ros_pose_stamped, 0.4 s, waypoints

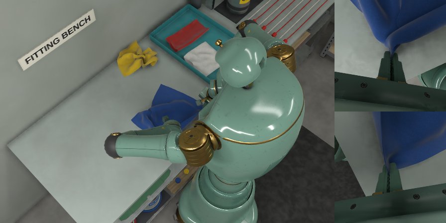R 312 -145 790, 17 5 -98, 98 0 17, 2. L 313 147 789, 18 0 -98, -72 -68 -13, 3. Base. Camera -160 647 2330, 34 -36 -87, -72 -69 1
right_pose: {position: {x: 0.3122, y: -0.1447, z: 0.7904}, orientation: {x: 0.704, y: 0.704, z: 0.081, w: 0.043}}
right_gripper: {position: 0.0021}
left_pose: {position: {x: 0.3134, y: 0.1466, z: 0.7889}, orientation: {x: -0.912, y: 0.400, z: -0.080, w: 0.037}}
left_gripper: {position: 0.0030}
base: {forward: 0.0000, left: 0.0000, turn_left: 0.000}

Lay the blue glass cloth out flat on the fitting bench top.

right_pose: {position: {x: 0.3091, y: -0.1454, z: 0.7865}, orientation: {x: 0.704, y: 0.704, z: 0.082, w: 0.043}}
right_gripper: {position: 0.0040}
left_pose: {position: {x: 0.3109, y: 0.1466, z: 0.7848}, orientation: {x: -0.910, y: 0.406, z: -0.081, w: 0.037}}
left_gripper: {position: 0.0049}
base: {forward: 0.0001, left: 0.0000, turn_left: 0.000}
